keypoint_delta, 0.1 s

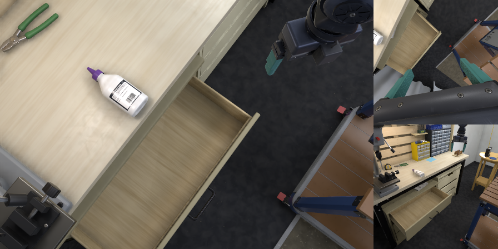R 205 660 248, -4 100 -8, 96 6 29, 104. Camera 1783, 0 98 19, 100 0 0

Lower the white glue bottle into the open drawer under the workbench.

R465518503502500490506499505
